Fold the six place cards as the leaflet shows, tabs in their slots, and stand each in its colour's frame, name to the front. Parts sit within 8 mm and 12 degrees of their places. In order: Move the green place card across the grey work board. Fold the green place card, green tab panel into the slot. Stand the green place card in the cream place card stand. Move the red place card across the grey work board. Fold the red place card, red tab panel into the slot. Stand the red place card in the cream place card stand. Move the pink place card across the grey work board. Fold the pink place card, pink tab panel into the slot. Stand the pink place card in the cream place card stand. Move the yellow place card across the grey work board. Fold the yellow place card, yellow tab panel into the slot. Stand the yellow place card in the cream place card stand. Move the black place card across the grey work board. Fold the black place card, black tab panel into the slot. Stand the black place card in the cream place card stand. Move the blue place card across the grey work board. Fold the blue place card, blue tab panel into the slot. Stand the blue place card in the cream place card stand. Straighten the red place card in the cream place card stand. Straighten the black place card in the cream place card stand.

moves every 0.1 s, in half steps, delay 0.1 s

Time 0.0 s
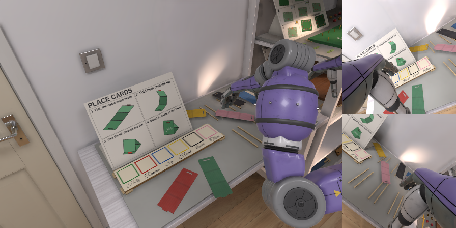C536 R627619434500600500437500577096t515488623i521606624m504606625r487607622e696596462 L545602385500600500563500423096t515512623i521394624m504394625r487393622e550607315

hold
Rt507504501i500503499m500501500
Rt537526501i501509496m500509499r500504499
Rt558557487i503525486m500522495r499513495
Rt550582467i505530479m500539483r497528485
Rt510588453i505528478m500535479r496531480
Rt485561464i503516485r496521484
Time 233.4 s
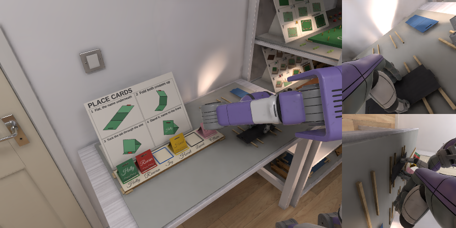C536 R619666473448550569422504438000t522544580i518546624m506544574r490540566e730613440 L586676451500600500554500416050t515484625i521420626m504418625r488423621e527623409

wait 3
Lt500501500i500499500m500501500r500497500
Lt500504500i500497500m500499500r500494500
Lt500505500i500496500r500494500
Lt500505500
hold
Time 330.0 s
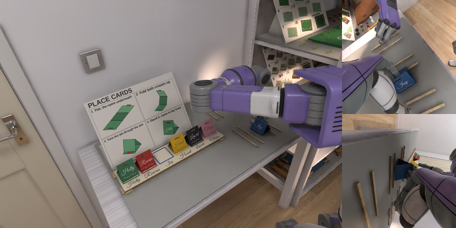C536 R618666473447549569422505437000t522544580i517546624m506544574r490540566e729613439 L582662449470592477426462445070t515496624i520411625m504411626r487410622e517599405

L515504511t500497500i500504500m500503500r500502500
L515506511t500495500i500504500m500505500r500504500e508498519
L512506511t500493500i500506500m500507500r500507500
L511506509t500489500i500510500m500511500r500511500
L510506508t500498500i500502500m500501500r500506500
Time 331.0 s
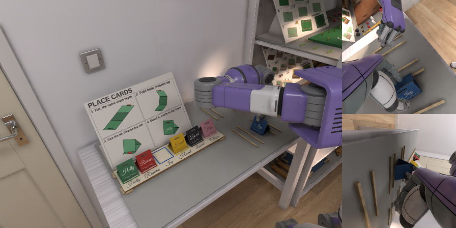C536 R619666473447550569422504438000t522544580i517546624m506544574r490540566e729614439 L587664453470592477426462444042t515482624i521425625m504425626r487425622e521600412

Lt500498500i500504500m500505500r500505500
L499500498t500492500i500510500m500510500r500506500
Lt500499500i500499500m500499500r500501500
Lt500493499i500502499m500500499r500503500
Lt499498500i500503500m500504500r500503500
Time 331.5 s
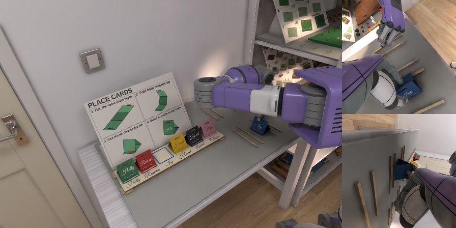C536 R618666473447549569422504437000t522544580i517546624m506544574r490540566e729614439 L587664453470593477426462444030t515475624i521431625m504429625r487431622e521600412

Lt500498501i500503501m500504501
Lt500498501i500503501m500504501
Lt500499500i500501500m500501500
Lt500493498i500504499m500503499
Lt500499500i500501500
hold
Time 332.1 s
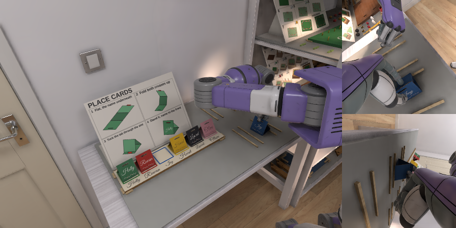C536 R618666473447549569422504437000t522544580i517546624m506544574r490540566e729614439 L587664453470593477426462444022t515471624i521435625m504434626r487435622e521600412

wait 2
Lt500498500i500503500m500502500r500504500
Lt500495500i500505500m500504501r500505500
hold
L498500501t500497499i500502499m500501500
Lt500493498i500505499m500502499r500504500
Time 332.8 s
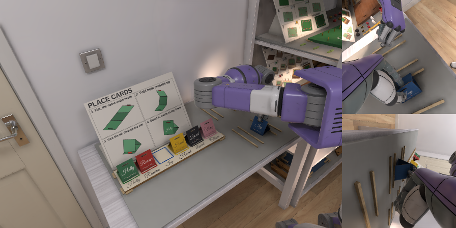C536 R618666473447550569422504437000t522544580i517546624m506544574r490540566e729614439 L587664453470593477426462444012t515467624i521440626m504439626r487439622e521600412

Lt500497500i500504500m500505500
Lt500498500i500501500m500502500
Lt500495499i500503499m500503499
Lt500501500i500499500m500501499
Lt500499500i500502500m500502500
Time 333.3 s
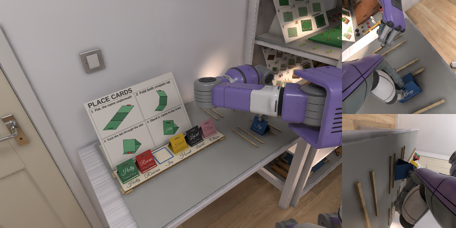C536 R619666473447550569422504437000t522544580i517546624m506544574r490540566e729614439 L587664453470593477426462444003t515461623i521444625m504442625r487443622e521600412

Lt500496499i500503500m500502500
Lt501492497i499506498m500503499
Lt500503501i500500501m500501500r500503500
Lt500503501i500499500m500499500r500506500
Lt500498500i500501500m500501500
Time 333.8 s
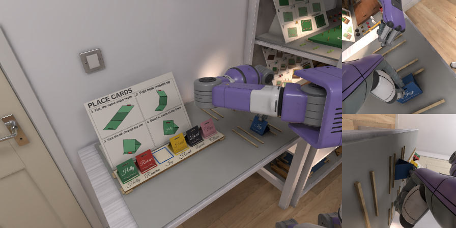C536 R619666473447550569422504437000t522544580i517546624m506544574r490540566e729614439 L587664453470593477426462444000t515460623i521446625m504445625r487444622e521600412

Lt501492497i500505498m500502499
Lt501490497i500506498m500503499
Lr500502499
Lr501504498
hold
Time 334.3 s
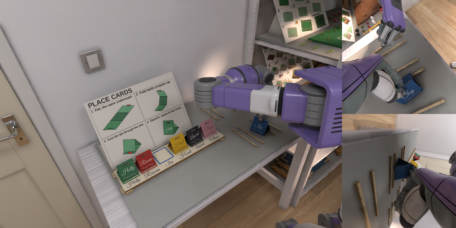C536 R618666473447550569422504437000t522544580i517546624m506544574r490540566e729614439 L587664453470593477426462444000t516459623i521446625m504446624r487448622e521600412

Li499506498r501503499
Lr500502499
hold
hold
hold
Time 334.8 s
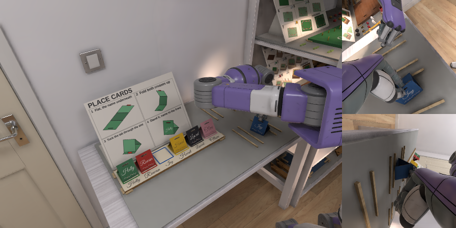C536 R618666473447550569422504437000t522544580i517546624m506544574r490540566e729614439 L587664453470593477426462444000t516459623i521446625m504447624r487449622e521600412

L499498498
L498494497
L496490498
L496488498498498501500
L495486496495498503500
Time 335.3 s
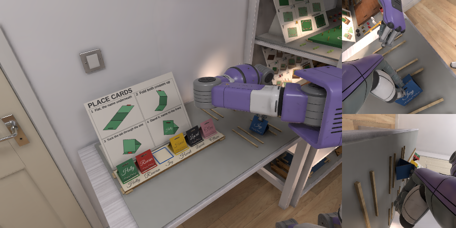C536 R618666473447549569422504437000t522544580i517546624m506544574r490540566e729614439 L586663452470592477426462444000t516459623i521446625m504447624r487450621e521600411

L495488496495500506500
L494490499495500506500
L496494501
L497496500498500501500
L499500498500500503500
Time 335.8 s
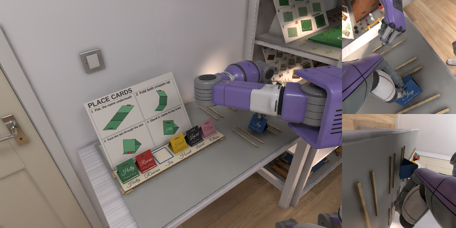C536 R619666473447550569422504437000t522544580i517546624m506544574r490540566e729614439 L585660452467590473428457445000t516459623i521446625m504447624r487450621e521598412

L500500500
hold
hold
L493500497499498498500
L484500491499496498500
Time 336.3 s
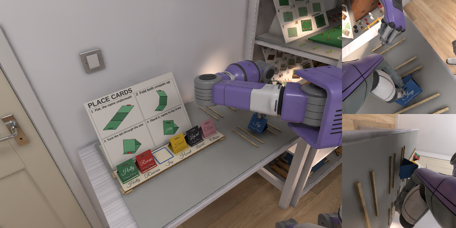C536 R619666473447550569422504437000t522544580i517546624m506544574r490540566e729614439 L585660452466590473429456445000t516459623i521446625m504447624r487450621e521598413

L467500484497492500500t500492497r500501500
L448500478496490501500
L435500472493486500500
L428502467493484500500
L429502464496484501500
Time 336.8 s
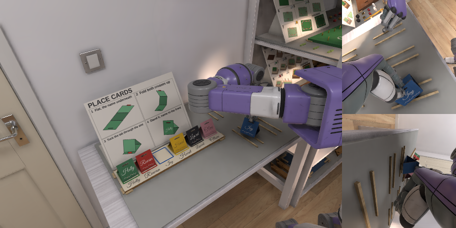C536 R618666473447549569422504437000t522544580i517546624m506544574r490540566e729614440 L574660447469589467433455441000t515459623i521446625m504447624r487449622e516597402

L429502464497482500500
L431504468497478500500
L431504470498476501500
L433500471498476501500
L435498470498476501500
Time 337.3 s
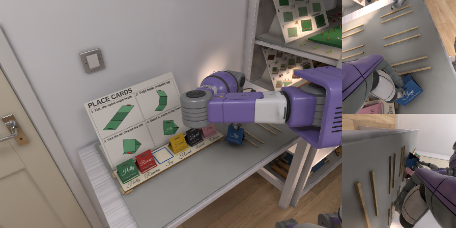C536 R618666473447549569422504437000t522544580i517546624m506544574r490540566e729614439 L553661437477588459447453430000t515459623i521446625m504447624r487449622e509595382

L433498466500476500500
L432500465500476500500
L430502466500476500500
L429502469501476502500
L429502469500474503500e506494445
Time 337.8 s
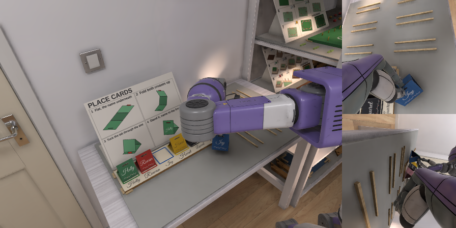C536 R618666473447549569422504437000t522544580i517546624m506544574r490540566e729614439 L535661427487588455464453419000t515459623i521446625m504447624r487449622e509591363

L430502466498474501500
L426500464500472500500
R500498500500502500500 L427500461500472500500
R500500500 L427500461500472500500e512496458
L427498461500472500500
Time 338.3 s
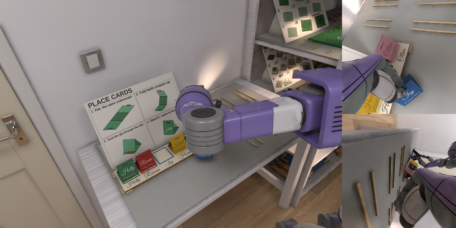C536 R619666473448550569422504438000t522544580i517546624m506544574r490540566e730615439 L516661418499588452486453413000t515459623i521446625m504447624r487449622e511588350

L424496465500470500500
L426498467498470501500
L429498471500470503500t499493497i500507497m500502499
L433496474501470502500e505504487
L436498479500470500500
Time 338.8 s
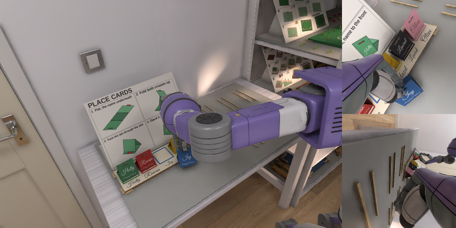C536 R619666473448550570422504438000t522544580i517546624m506544574r490540566e730615439 L496660409512588454512453413000t515459623i521447625m504447624r487449622e514587342

L438500485500468500500
L442500497498470501500
L451498510498474501500
L468498513501482502500
L481500508501490502500
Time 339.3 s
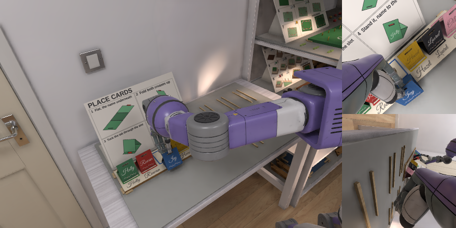C536 R619666473448550570422504438000t522544580i517546624m506544574r490540566e730615439 L481660408525588459534453419000t515460623i521447625m504447624r487449622e513588345

L492500503
hold
hold
L498500504
L494502509
L490502517500500503500
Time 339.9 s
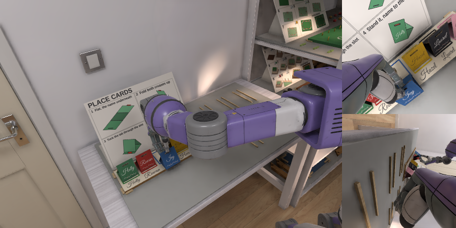C536 R619666473448550570422504438000t522544580i517546624m506544574r490540566e730615439 L480660409525588460537453420000t515460623i521447625m504447624r487449622e512588346

L484502526499498506500
L481502533499498506500
L481504535499500506500
L481506533499500506500
L483506529
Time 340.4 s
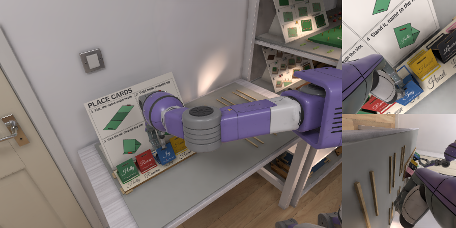C536 R619666473448550570422505438000t522544580i517546624m506544574r490540566e730615439 L476660415523589460539454420000t515460623i521447625m504447624r487449622e510590354

L489506520500500503500
L494508512
L496508505
L498506504
L498504501
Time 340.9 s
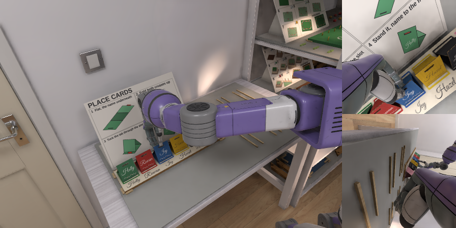C536 R619666473448550570422504438000t522544580i517546624m506544574r490540566e730615439 L473662421521589459540454421000t515460623i521447625m504447624r487449622e509591360

L500502500t500491497i499505498r501502499
Lm500500501
L500502500
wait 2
Lt500496499i500502499r500501500
Lt500501500i501500500r499500500
Li500499500m500499500r500499500
Lt500501500i500498500m500498500r500498500
Lt500502500i499497500m500497500r501497500
Lt500503500i500497500m500496500r500496500
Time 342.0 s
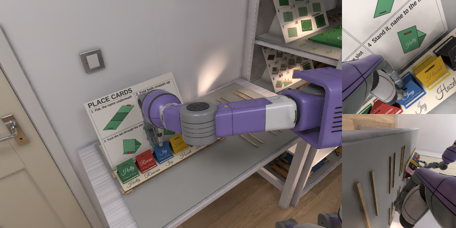C536 R619666473448550570422504438000t522544580i517546624m506544574r490540566e730615439 L472663421520589459540454421001t515462624i521446624m504446625r487449622e509591360

Lt500510500i500491500m500489500r501492499
Lt500515501i500485501m500485501r500481500
Li500486501m500486501r500484500
Lr499489500
Lt500503500r500496500
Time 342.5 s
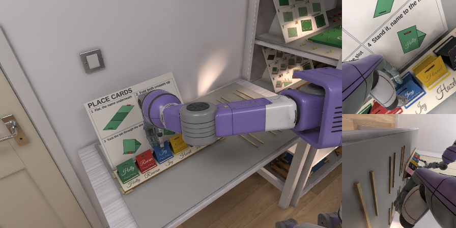C536 R619666473448550570422504438000t522544580i517546624m506544574r490540566e730615439 L472663421520589459540454421030t515476624i521431625m504431625r488431622e509591360

hold
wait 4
R500498500 L500498503
L498494504t500501500i500499500
R500494500 L497484507
R500490500 L497472509t500502500i500498500m500498500r500498500
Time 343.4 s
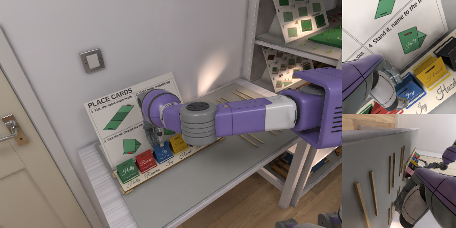C536 R619666473448550570422504438000t522544580i517546624m506544574r490540566e730615439 L472662421520589459540454421036t515478624i521428625m504428626r488427622e509591360

R499490498 L497458507t500503500i500497500m500497500r500497500
R499490498 L503450500i500498500
R500490500 L511448492503502500500t500506500i500494500m500494500r500494500
R503488500 L521454481506506501500t500502500i500498500m500498500r500498500
R502488499 L531462474508508504500t500507500i500494500m500494500r500493500e512496443
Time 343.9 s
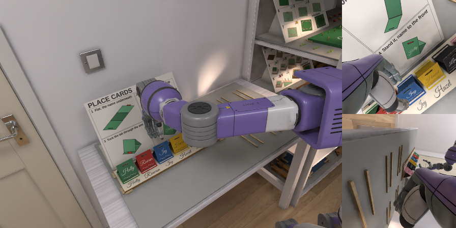C536 R618663473448550570422505438000t522544580i517546624m506544574r490540566e730614439 L473650421519590460540456419046t515483624i521423625m504422626r488422622e509590358

R500490500 L539470468509510503500t500502500i500498500m500499500r500498500
R500490503 L541476464511512502500t500507500i500493500m500493500r500493500
R500490503 L538476464511512502500t500501500i500499500m500499500r500499500
R500492500 L540476463511510502500t501506500i500494500m500494500r500494500e528502435
R500492497 L541478461509510503500t501502500i500498500m500498500r500499500
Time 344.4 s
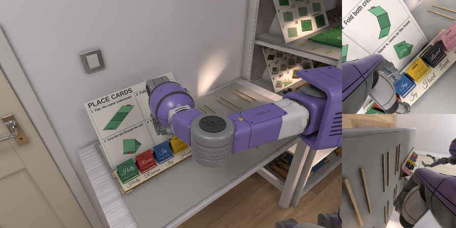C536 R618660473448550570422504438000t522544580i517546624m506544574r490540566e730612440 L483642412512594468532466412057t514489624i521417626m504417626r488416622e514588341

R500492500 L540478463509512503500t500507500i500493500m500493500r500493500
R500492500 L536478468509510503500t500502500i500498500m500498500r500498500
R500494500 L527484479508506501500t500507500i500494500m500494500r500494500
R500496500 L515492490504504499500t500510500i500490500m500490500r500490500
Lt500515500i500486500m500485500r500488500
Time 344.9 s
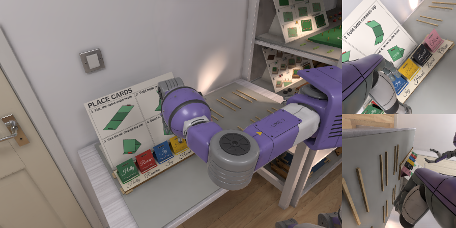C536 R619658473448550570422504438000t522544580i517546624m506544574r490540566e731611440 L492637405507597475526474407072t515496624i521410626m504410626r488409622e522589326

Lt500514498i500490499m500486499r500487500
L500500500i500493498
Lt500504499i500496499r500495499
hold
hold
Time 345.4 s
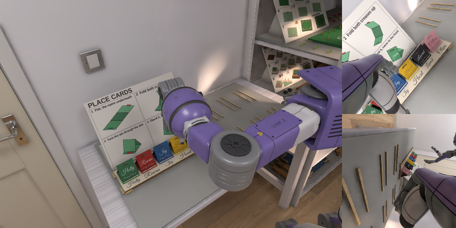C536 R619658473448550570422504438000t522544580i517546624m506544574r490540566e731611440 L493637404507597475525474407096t515512623i521394624m504394625r488394622e522589326

hold
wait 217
L492504499500498500500
L482508495500494500500
L463518489500488500500e496508505
L443528484500482500500
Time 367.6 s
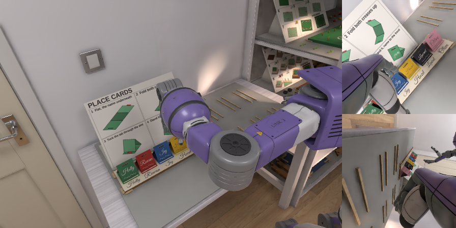C536 R619658473448550570422504438000t522544580i517546624m506544574r490540566e731611440 L491638404508597475527474407096t515512623i521394624m504394625r488393621e522589326

L429534481500478500500
L422536479498474501500
L425534479500476503500
L430534480501478502500e488510518
L452532487501484502500
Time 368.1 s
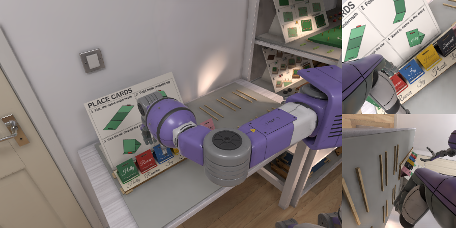C536 R619658473448550570422504438000t522544580i517546624m506544574r490540566e731610440 L472647399513596477546474415096t515512623i521394624m504394625r488393621e520590330

L471530496500490503500
L487524502498496501500
L493516505
L498510504
L498506501
